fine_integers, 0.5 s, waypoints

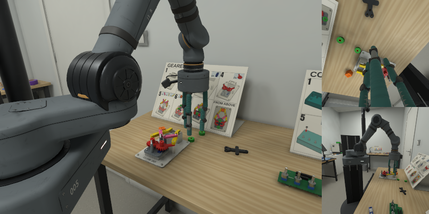R 371 371 94, 0 0 -100, 62 -78 0, 51. Base. Camera 324 -262 399, -9 94 -34, 100 8 -4
37109,37088,9395,29640,10315,10,5098,0,0,0

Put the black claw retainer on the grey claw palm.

50936,37145,4468,25121,18829,60,7041,-2,-1,-3
